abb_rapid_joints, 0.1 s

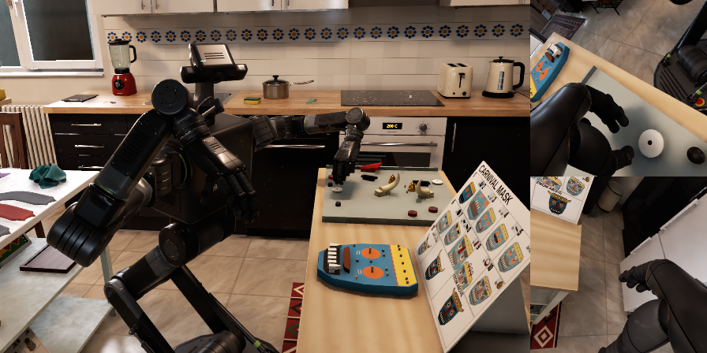R joints 90 67 -29 118 -96 114 -139, 380 -349 291, 0 0 -100, 100 0 0, 96, tips 15 -12 123, 21 106 124, 4 106 125, -13 107 122, -28 104 102. L joints 127 112 -111 109 120 -98 -82, 234 451 61, 1 -1 -100, -7 100 -1, 24, tips 15 -28 124, 24 -67 125, 7 -66 125, -10 -40 66, -22 -39 60. Torso joints 219. Base. Camera 915 -985 651, -54 77 -34, 82 57 -3
T_ROB_R: MoveAbsJ [89.6,67.1,-29.3,117.8,-95.8,114.3,-139.2], vmax, fine, tool0;
T_ROB_R: g_MoveTo 96.0;
T_ROB_R: Set_thumb [15.0,-12.0,123.1];
T_ROB_R: Set_index [21.1,105.6,124.2];
T_ROB_R: Set_middle [4.0,106.2,125.3];
T_ROB_R: Set_ring [-12.5,106.7,121.6];
T_ROB_R: Set_little [-28.2,104.4,102.2];
T_ROB_L: MoveAbsJ [127.3,112.4,-110.7,108.8,120.0,-97.9,-81.7], vmax, fine, tool0;
T_ROB_L: g_MoveTo 23.6;
T_ROB_L: Set_thumb [14.8,-27.9,124.1];
T_ROB_L: Set_index [24.0,-66.6,125.3];
T_ROB_L: Set_middle [6.6,-66.4,125.1];
T_ROB_L: Set_ring [-10.0,-40.3,66.0];
T_ROB_L: Set_little [-21.6,-38.9,59.5];
Set_torso [219.3];
Set_base [0.0,0.0,0.0];

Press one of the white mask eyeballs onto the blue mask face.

T_ROB_L: MoveAbsJ [126.8,112.8,-110.6,108.1,119.4,-99.7,-84.4], vmax, fine, tool0;
T_ROB_L: g_MoveTo 23.8;
T_ROB_L: Set_thumb [14.9,-28.0,124.2];
T_ROB_L: Set_index [24.0,-65.8,125.4];
T_ROB_L: Set_middle [6.6,-66.0,125.3];
T_ROB_L: Set_ring [-10.2,-40.3,65.2];
T_ROB_L: Set_little [-21.4,-38.9,59.6];
Set_base [0.1,-0.1,0.0];
